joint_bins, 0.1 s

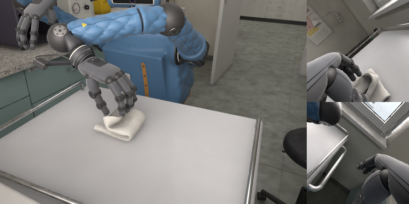R joints 143 30 -81 100 90 -99 70, 555 -102 1066, 0 0 -100, 100 0 0, 96, tips 17 -13 122, 29 106 124, 6 107 125, -18 107 121. L joints 143 5 -128 63 92 -116 122, 671 233 967, 1 32 -95, -4 -95 -32, 42, tips 17 -18 124, 26 -76 124, 6 -76 125, -15 -75 121. Torso joints 135. Camera 1128 570 1282, -79 -40 -46, -46 89 2

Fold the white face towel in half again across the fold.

127 128 128 129 128 129 128 255 128 128 128 128 128 128 128 128 128 128 128 128 129 121 127 116 135 128 123 110 128 128 128 128 128 128 128 128 128 128 128 128 129
